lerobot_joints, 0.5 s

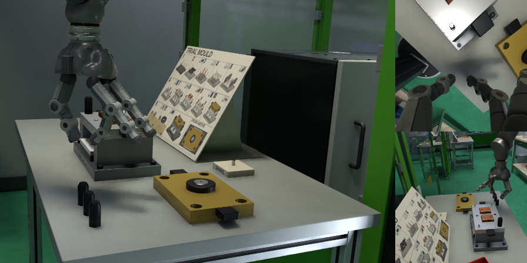R joints 30 29 -18 123 8 35 -16, 369 -313 120, 0 0 -100, 60 -80 0, 25, tips 0 -25 176, 30 125 157, 0 23 178, -30 125 157. Torso joints 809. Camera 41 -1190 340, 55 81 -22, 83 -55 5
{"j1.pos": 29.6, "j2.pos": 28.6, "j3.pos": -17.8, "j4.pos": 123.4, "j5.pos": 7.8, "j6.pos": 35.2, "j7.pos": -15.8, "grip.pos": 16, "thumb_x.pos": 0.0, "thumb_y.pos": -25.1, "thumb_z.pos": 175.6, "index_x.pos": 30.3, "index_y.pos": 124.5, "index_z.pos": 157.2, "middle_x.pos": 0.0, "middle_y.pos": 22.7, "middle_z.pos": 177.7, "ring_x.pos": -30.3, "ring_y.pos": 124.5, "ring_z.pos": 157.1, "t1.pos": 809.2}

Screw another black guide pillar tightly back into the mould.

{"j1.pos": 48.0, "j2.pos": 34.1, "j3.pos": -5.8, "j4.pos": 117.9, "j5.pos": -1.8, "j6.pos": 32.5, "j7.pos": -56.6, "grip.pos": 16, "thumb_x.pos": 0.0, "thumb_y.pos": -25.5, "thumb_z.pos": 175.7, "index_x.pos": 30.3, "index_y.pos": 124.2, "index_z.pos": 157.2, "middle_x.pos": 0.0, "middle_y.pos": 22.4, "middle_z.pos": 177.9, "ring_x.pos": -30.3, "ring_y.pos": 123.6, "ring_z.pos": 157.5, "t1.pos": 809.2}
